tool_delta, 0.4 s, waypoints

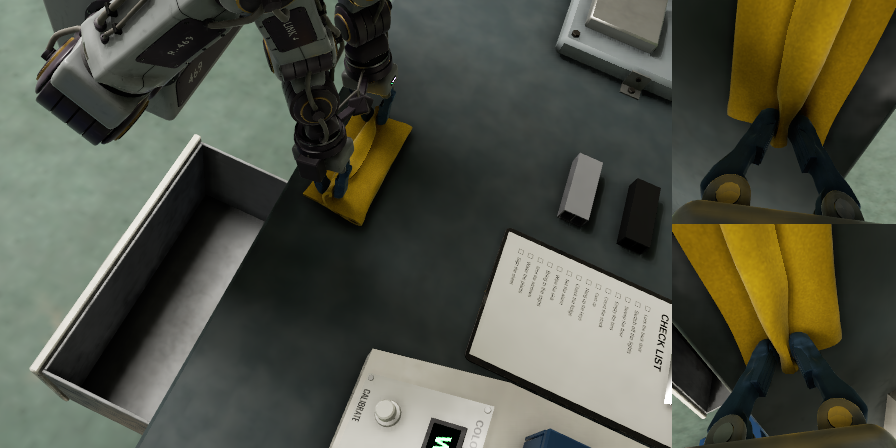R 109 759 470, 28 95 -14, 85 -32 -41, 10. L 177 760 609, 29 95 -14, -85 32 41, 8. Base. Camera 1303, 13 87 47, 99 -15 0

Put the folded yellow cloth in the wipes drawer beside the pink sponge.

R500504488502500500538 L500496488498500500538
